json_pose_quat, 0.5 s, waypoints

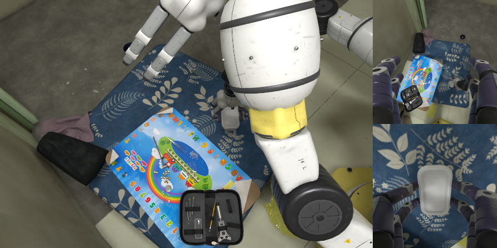R 807 -322 158, 0 -1 -100, -94 -34 0, 90, tips 29 -57 234, 29 59 234, -29 58 234, -29 -58 234. L 946 -45 974, 57 -8 -82, -15 -99 -1, 202, tips 29 117 235, 29 -117 235, -29 -117 235, -29 117 235. Camera 683 406 1454, 23 -41 -88, -94 -33 -9
{"right": {"position": [0.807, -0.322, 0.158], "rotation": [0.002, 0.817, -0.576, 0.002], "gripper": 0.090, "thumb": [0.029, -0.057, 0.234], "index": [0.029, 0.059, 0.234], "middle": [-0.029, 0.058, 0.234], "ring": [-0.029, -0.058, 0.234]}, "left": {"position": [0.946, -0.045, 0.974], "rotation": [0.017, 0.950, -0.076, 0.301], "gripper": 0.202, "thumb": [0.029, 0.117, 0.235], "index": [0.029, -0.117, 0.235], "middle": [-0.029, -0.117, 0.235], "ring": [-0.029, 0.117, 0.235]}}

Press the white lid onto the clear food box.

{"right": {"position": [0.807, -0.322, 0.166], "rotation": [0.001, 0.817, -0.576, 0.002], "gripper": 0.076, "thumb": [0.029, -0.029, 0.228], "index": [0.029, 0.017, 0.224], "middle": [-0.029, 0.016, 0.224], "ring": [-0.029, -0.017, 0.224]}, "left": {"position": [0.946, -0.045, 0.975]}}
